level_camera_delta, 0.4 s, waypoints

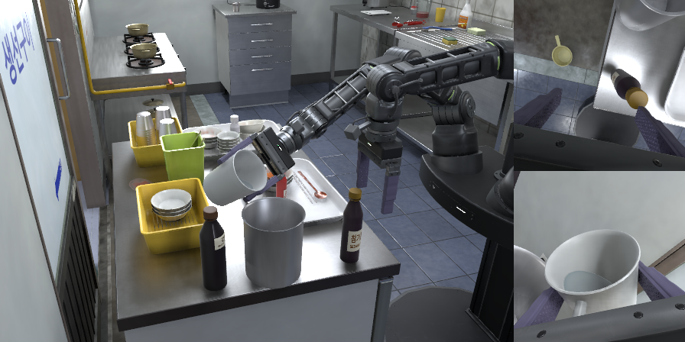R -55 538 1000, -73 27 -63, -55 -78 31, 97. L 260 560 956, 0 100 0, -27 0 96, 110. Camera 777, -1 46 89, 100 1 0

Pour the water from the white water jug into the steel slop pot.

R504498498505500509491 L500500501500500500500
